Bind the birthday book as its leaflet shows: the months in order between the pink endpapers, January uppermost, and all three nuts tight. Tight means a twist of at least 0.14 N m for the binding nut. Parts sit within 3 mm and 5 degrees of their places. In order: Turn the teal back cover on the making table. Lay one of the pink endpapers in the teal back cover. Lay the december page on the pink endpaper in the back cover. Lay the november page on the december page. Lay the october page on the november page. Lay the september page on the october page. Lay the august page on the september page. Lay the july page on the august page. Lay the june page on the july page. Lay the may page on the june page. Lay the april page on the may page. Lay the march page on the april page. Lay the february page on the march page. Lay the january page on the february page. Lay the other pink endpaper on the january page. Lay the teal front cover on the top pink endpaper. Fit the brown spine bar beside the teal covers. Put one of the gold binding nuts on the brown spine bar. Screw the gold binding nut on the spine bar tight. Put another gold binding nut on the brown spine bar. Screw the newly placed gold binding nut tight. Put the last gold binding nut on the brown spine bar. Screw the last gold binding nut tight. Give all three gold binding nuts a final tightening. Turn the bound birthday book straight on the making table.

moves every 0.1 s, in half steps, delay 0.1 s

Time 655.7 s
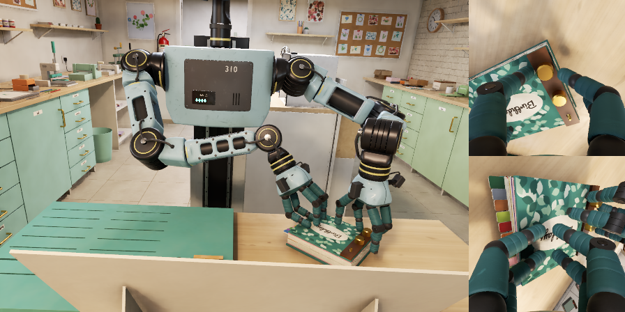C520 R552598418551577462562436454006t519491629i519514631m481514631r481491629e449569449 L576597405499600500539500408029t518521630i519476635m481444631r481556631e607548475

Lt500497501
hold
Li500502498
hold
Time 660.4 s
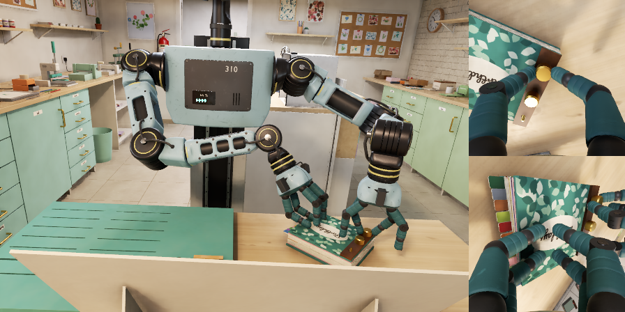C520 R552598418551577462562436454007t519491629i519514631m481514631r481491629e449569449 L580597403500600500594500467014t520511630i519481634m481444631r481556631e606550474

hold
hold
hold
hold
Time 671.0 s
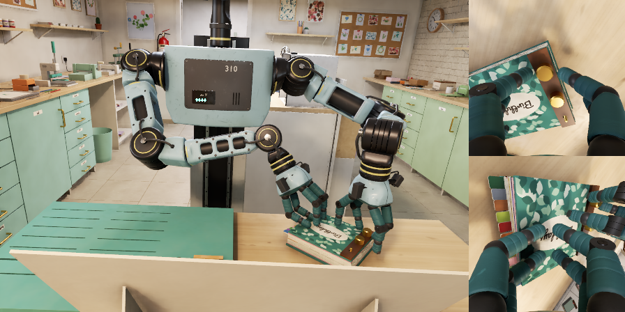C520 R552598418551577462562436454007t519491629i519514631m481514631r481491629e449569450 L576597405499600499545500411028t519520631i519476631m481444631r481556631e607548475

L505498496500454500500
L505498496500446500500
L507498496500442500500
L507498496500440500500
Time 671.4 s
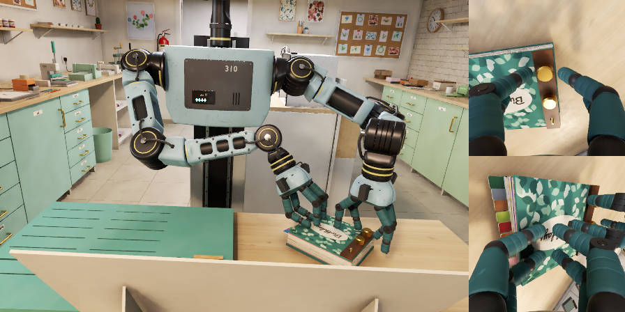C520 R552598418551577462562436454007t519491629i519514631m481514631r481491629e449569450 L578597404499600499568500427028t519520631i519476631m481444631r481556631e607549475

L507500496500440500500
L505500496500444500500
L506500498499448498500
L504498499499456498500
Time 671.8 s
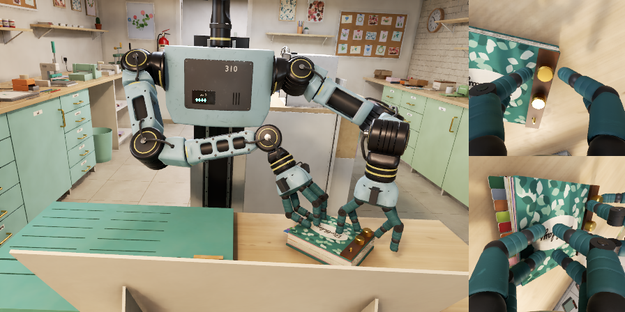C520 R552598418551577462562436454007t519491629i519514631m481514631r481491629e449569450 L579597403499600499589500454028t519520631i519476631m481444631r481556631e606550475

L504500501500464500500
L503500501500478500500
hold
hold
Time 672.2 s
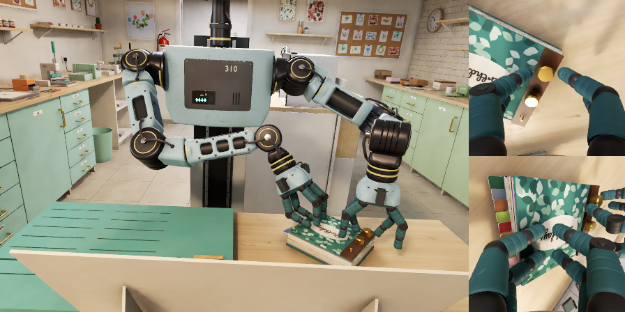C520 R552598418551577462562436454007t519491629i519514631m481514631r481491629e449569450 L580597403500600499596500471028t519520631i519476631m481444631r481556631e606550475

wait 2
Lt500491500i500506501
hold
Li500506501
Lt499495499i500508500
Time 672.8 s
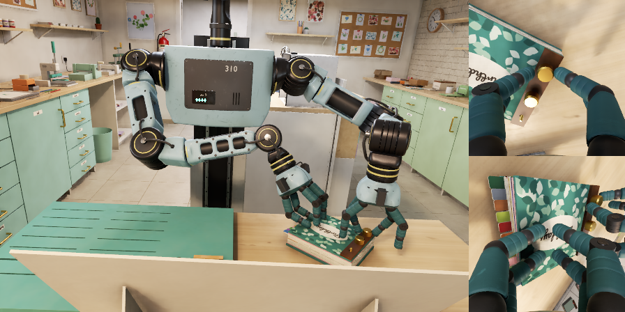C520 R552598418551577462562436454007t519491629i519514631m481514631r481491629e449569450 L580597403500600499596500472019t519514631i519479632m481444631r481556631e606550475

Lt499493498i500508499
Lt499491498i500508499
Lt499489497i500509499
Lt500488496
Lt500487494
Lt501487493
Lt501486492
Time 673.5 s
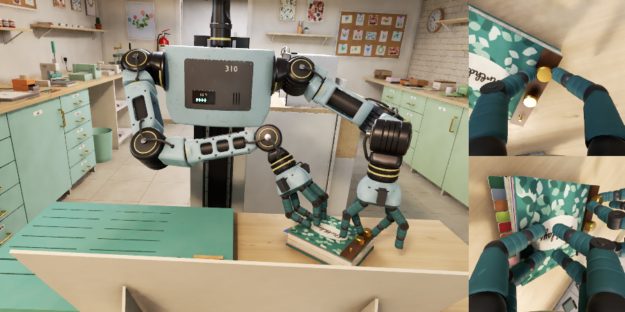C520 R552598418551577462562436454007t519491629i519514631m481514631r481491629e449569449 L580597403500600499596500472014t518512632i519482634m481444631r481556631e606550475

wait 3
L492500502500514500500
L490500503500530500500
L489500504500542500500
L489500504500544500500
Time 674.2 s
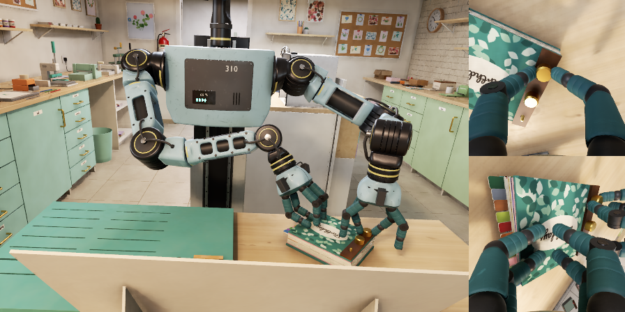C520 R552598418551577462562436454007t519491629i519514631m481514631r481491629e449569449 L580597403500600499594500466014t519511631i519481634m481444631r481556631e606550475

L490500503499534498500
hold
hold
hold
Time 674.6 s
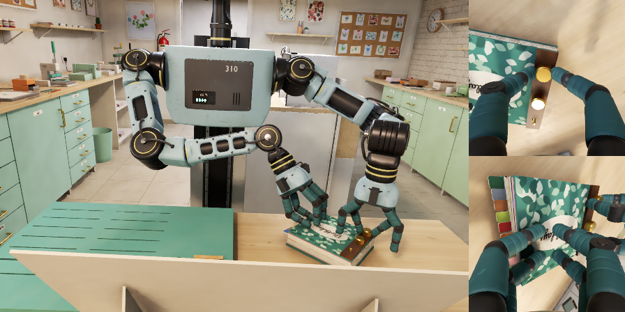C520 R552598418551577462562436454007t519491629i519514631m481514631r481491629e449569449 L579597403500600500585500448014t519511631i519481634m481444631r481556631e606549474

hold
L493500504500514500500
L491500505500530500500
L489500505498542501500
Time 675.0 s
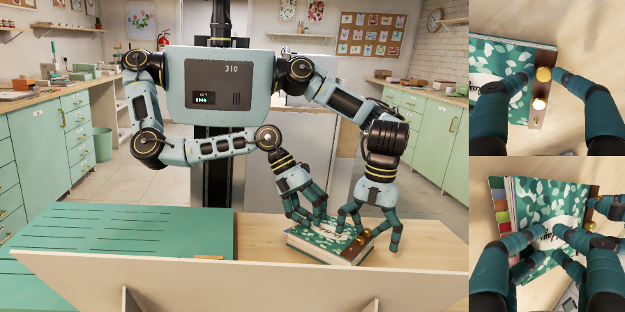C520 R552598418551577462562436454007t519491629i519514631m481514631r481491629e449569449 L579597403500600500584500445014t519511631i519481634m481444631r481556631e606549474

L489500505498546501500
L491500505500534500500
hold
Lt498500501
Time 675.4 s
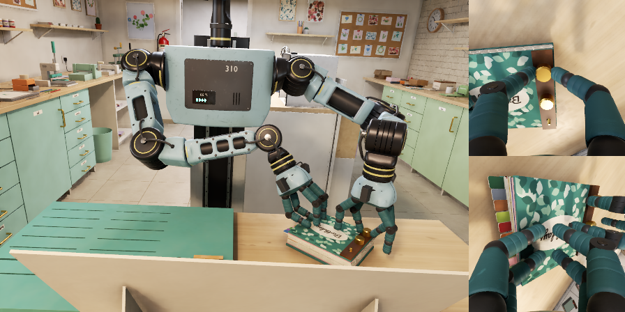C520 R552598418551577462562436454007t519491629i519514631m481514631r481491629e449569449 L578597404499600500568500427014t519511631i519481634m481444631r481556631e607549475

hold
Lt497499501
L498500501t498495500
L498500501498508501500t499492498
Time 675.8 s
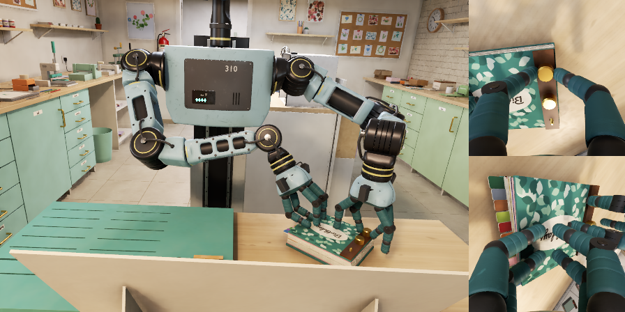C520 R552598418551577462562436454007t519491629i519514631m481514631r481491629e449569450 L577597404500600500567500426015t517514633i519483634m481444631r481556631e607549474

L497500503498524501500t501490496
L495500504498538501500t503489494
L494500506500544500500
L494498506500538500500
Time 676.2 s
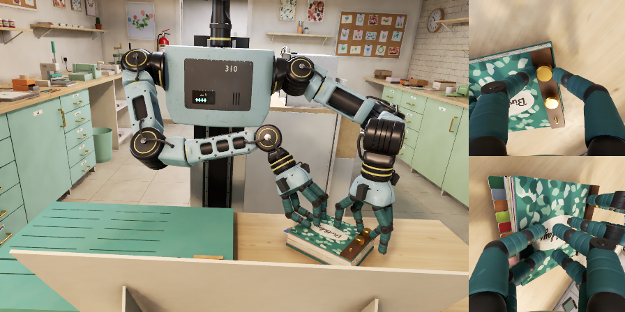C520 R552598418551577462562436454007t519491629i519514631m481514631r481491629e449569450 L577597404499600499556500417014t519512632i519482634m481444631r481556631e607548475

L495498506499526498500t499498499
Lt498497499
Lt497496498
L500500500500500500500t497493497
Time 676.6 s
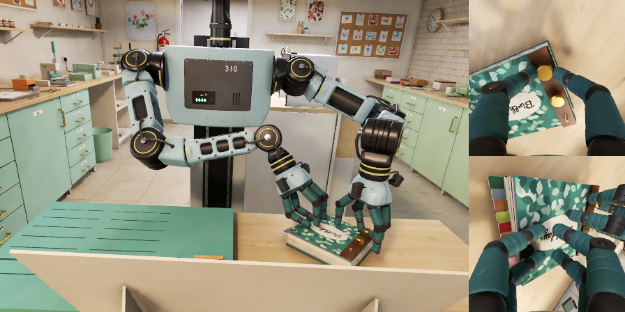C520 R552598418551577462562436454007t519491629i519514631m481514631r481491629e449569450 L576597405500600499544500410015t518513632i519483634m481444631r481556631e607548475

Lt498491496
Lt500489496
Lt500508500i500494500
Lt501513499i500491500
